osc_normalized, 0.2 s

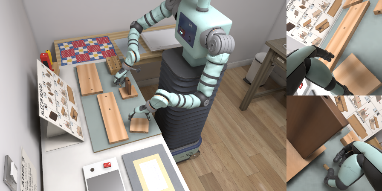R 451 -70 889, 0 0 -100, 99 15 0, 9, tips 14 24 91, 14 55 92, 5 37 62. L 449 282 942, 0 0 -100, -92 40 0, 81, tips 13 11 103, 18 -89 104, 4 -89 106. Base. Camera 746 980 1867, -29 -65 -70, -93 36 5

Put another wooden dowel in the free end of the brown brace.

[-0.001, -0.003, -0.029, 0.000, 0.000, 0.000, 0.76, 0.000, 0.000, 0.000, 0.000, 0.000, 0.000, 0.000, 0.000, 0.000, 0.000, 0.000, 0.000, 0.000, 0.000, 0.000, -1.00, 0.000, 0.000, 0.000, 0.000, 0.000, 0.000, 0.000, 0.000, 0.000, 0.000, 0.000, 0.000]
